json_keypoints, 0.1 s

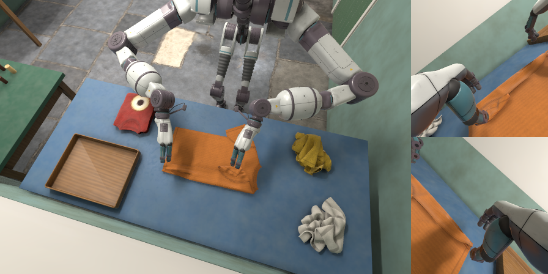R 826 -189 109, 41 -2 -91, 87 32 38, 66, tips 21 15 153, 30 101 155, 6 101 155. L 769 143 110, 43 -1 -90, -89 14 -43, 64, tips 21 -16 153, 30 -100 154, 5 -100 154. Base. Camera 1092 94 1053, -38 -12 -92, -26 96 -2
{"right": {"points": [777.4, -186.3, 218.6, 789.4, -202.6, 92.9, 863.5, -174.9, 125.4], "thumb": [21.3, 15.2, 153.4], "index": [30.3, 101.1, 154.6], "middle": [5.8, 101.1, 154.6]}, "left": {"points": [716.9, 145.1, 218.2, 731.5, 149.0, 92.0, 806.0, 137.7, 127.9], "thumb": [21.3, -16.2, 153.0], "index": [29.7, -100.1, 154.4], "middle": [5.5, -100.1, 154.4]}, "base": [0.0, 0.0, 0.000]}

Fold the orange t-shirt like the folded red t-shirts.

{"right": {"points": [753.5, -184.5, 216.3, 769.2, -209.1, 91.4, 842.6, -168.2, 125.5], "thumb": [21.3, 12.9, 153.4], "index": [30.2, 102.7, 154.6], "middle": [5.8, 102.8, 154.6]}, "left": {"points": [706.9, 144.9, 229.1, 711.3, 151.9, 101.3, 791.9, 133.0, 134.2], "thumb": [21.3, -14.3, 153.0], "index": [29.7, -101.8, 154.4], "middle": [5.5, -102.0, 154.4]}, "base": [0.1, 0.2, 0.000]}
